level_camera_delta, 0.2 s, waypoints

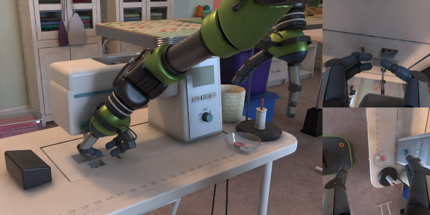R 229 226 767, -30 95 11, -59 -28 75, 126, tips 0 -75 146, 12 74 147, -12 74 147. L -131 375 768, -21 88 42, -82 7 -57, 16, tips 0 18 130, 12 -16 131, -12 -15 130. Camera 391, 0 32 95, 100 -1 0

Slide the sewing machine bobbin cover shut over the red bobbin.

R500500500500500500500 L522502518497500505499t500500500i500500500m500500499
